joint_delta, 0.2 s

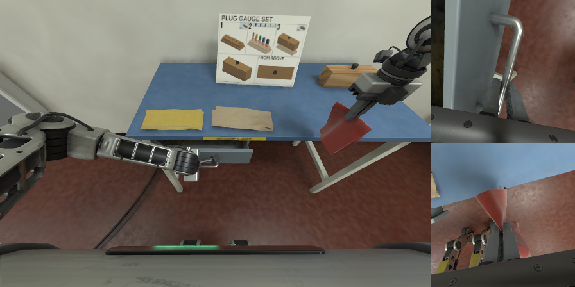R joints 99 73 -98 95 -87 90 24, 430 -410 1017, 0 0 -100, -4 -100 0, 4. L joints 66 28 -113 108 30 -69 12, 385 80 775, 40 -1 -92, -92 1 -40, 12. Torso joints 457. Base. Head 0 54. Camera 113 0 1320, 58 0 -81, 0 -100 0

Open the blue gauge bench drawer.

R500501500501500500500502 L498501497510502493499488 E499500
